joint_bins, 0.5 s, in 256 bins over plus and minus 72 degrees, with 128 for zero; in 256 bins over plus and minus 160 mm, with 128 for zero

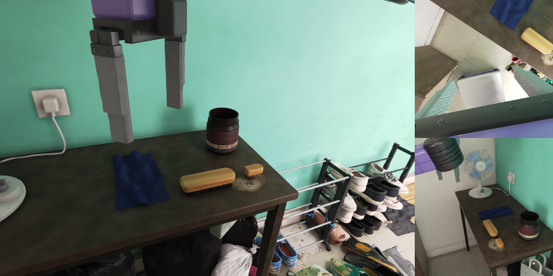R joints 77 101 -74 122 -72 98 -133, 681 -136 310, 0 0 -100, 0 -100 0, 110. Torso joints 362. Camera 496 119 443, 33 -81 -48, -92 -40 4

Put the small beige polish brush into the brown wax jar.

131 127 126 127 126 127 133 239 128
